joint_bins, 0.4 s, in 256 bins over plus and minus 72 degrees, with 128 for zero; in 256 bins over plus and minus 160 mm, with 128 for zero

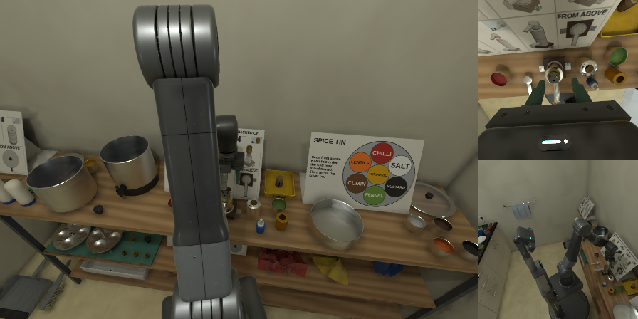R joints 7 32 100 -1 47 15, 475 -121 953, 2 -1 -100, -36 -93 1, 53. Torso joints 480. Base. Camera -87 -21 1531, 74 -18 -65, -24 -97 0

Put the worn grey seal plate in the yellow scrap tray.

125 139 133 129 113 131 122 128 128 128 128
